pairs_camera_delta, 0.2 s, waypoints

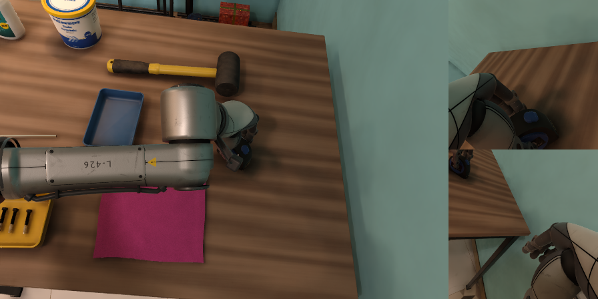R 20 355 349, -9 48 87, 75 -55 38, 104, tips 9 -10 133, 25 112 135, 7 113 135, -11 113 131. L 24 -4 662, -5 51 86, -66 63 -41, 26, tips 15 -28 134, 24 -70 135, 7 -70 135, -11 -70 132. Camera 1414, 9 -48 -87

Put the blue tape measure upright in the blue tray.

R: position x=+0 y=+0 z=+0 rotation rx=+0.1 ry=+0.0 rz=+0.0 | L: position x=+0 y=+0 z=+0 grip=-15 thumb thumb_x=+4 thumb_y=-40 thumb_z=-17 index index_x=-2 index_y=+23 index_z=-9 middle middle_x=+0 middle_y=+12 middle_z=-5 ring ring_x=+0 ring_y=+7 ring_z=-2
